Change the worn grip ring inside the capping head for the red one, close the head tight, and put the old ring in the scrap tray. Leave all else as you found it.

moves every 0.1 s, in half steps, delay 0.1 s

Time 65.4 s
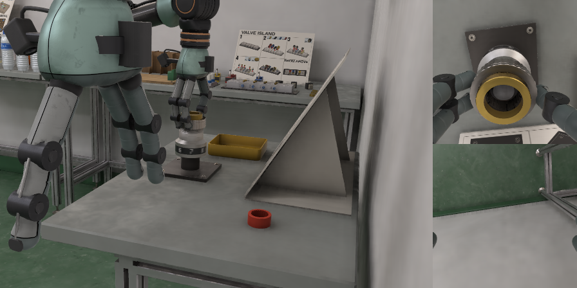C515 R477534335500600500540500592126t500425646i512574647m488574647e407501364 L488552484499600500538500592050t500534645i512466646m488467646e422505525

L496494498501462498500
L497496497498462499500
L497496497498462499500
L497496497500460500500
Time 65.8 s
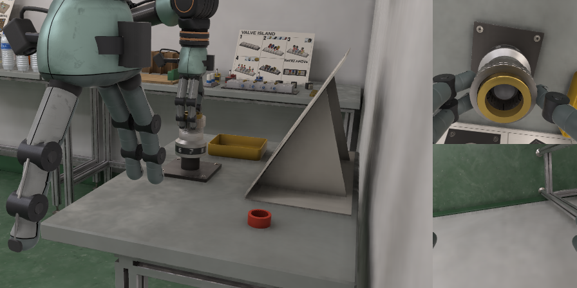C515 R477534335500600500540500592126t500425646i512574647m488574647e407501364 L488552484499600500512500599050t500534645i512466646m488467646e422505526

L497496497500462500500
L497496497500462500500
L497496497500462500500
L499496497500470500500
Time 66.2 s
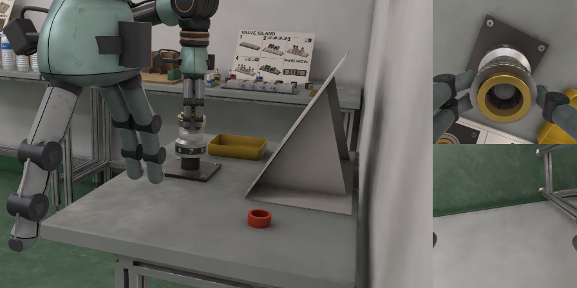C515 R477534335500600500540500592126t500425646i512574647m488574647e407501364 L488552484499600500484500599050t500534645i512466646m488467646e422505526

L499496497500478500500
L499496497498488499500
hold
hold
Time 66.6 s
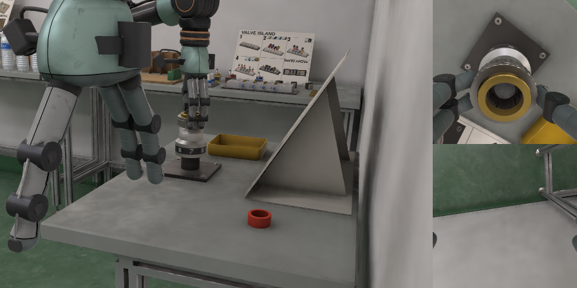C515 R477534335500600500540500592126t500425646i512574647m488574647e407501364 L488551484499600500470500595050t500534645i512466646m488467646e423505526

L497494497
L497490497t500471490i500523494m500523494
L499486497
L498484499
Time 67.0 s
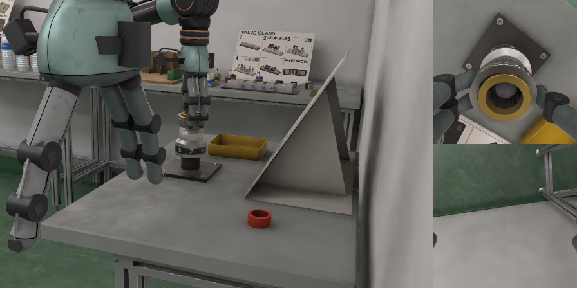C515 R477534335500600500540500592126t500425646i512574647m488574647e407501364 L488551484499600499470500595050t500534645i512466646m488467646e423505526

L497482501
L497482501
L497482501
L497482501
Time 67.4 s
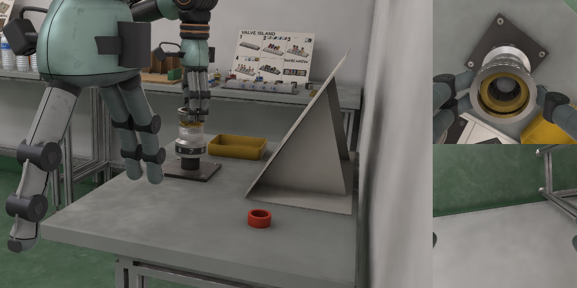C515 R477534335500600500540500592126t500425646i512574647m488574647e407501364 L488548484499600499471501596050t500534645i512466646m488467646e424504528

L498482499
L498482499
L498480499
L498480499
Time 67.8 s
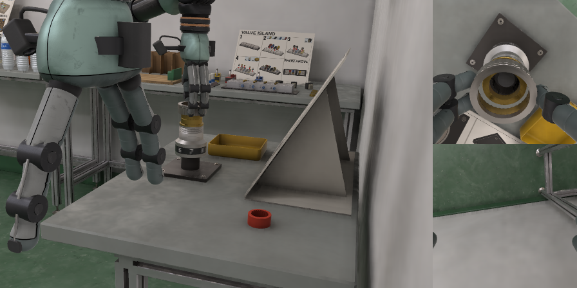C515 R477535335500600500540500592126t500425646i512574647m488574647e407501364 L488545483499600499471501596050t500534645i512466646m488467646e425503529

L498484499
L497488501
hold
hold
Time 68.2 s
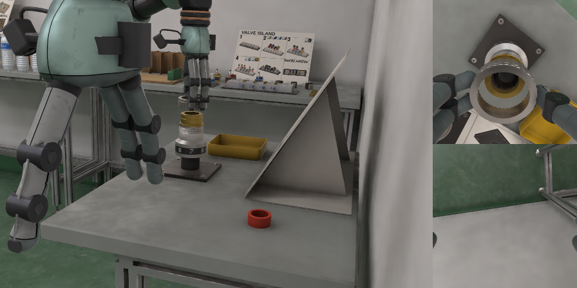C515 R477535335500600500540500592126t500425646i512574647m488574647e407501364 L488542484499600499471500596050t500534645i512466646m488467646e427502530

hold
L489498485
L480498470500502500500
L470498451500506500500
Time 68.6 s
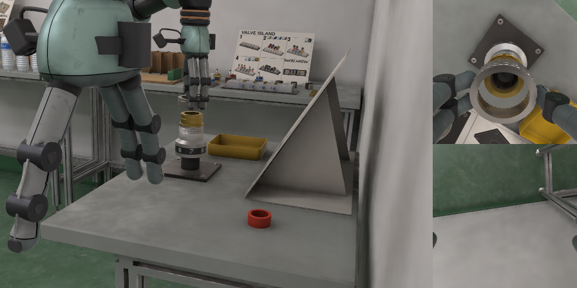C515 R477534335500600500540500592126t500425646i512574647m488574647e407501364 L487542482499600499471501596050t500534645i512466646m488467646e425505525

L465500449501508498500
L472500463
hold
hold
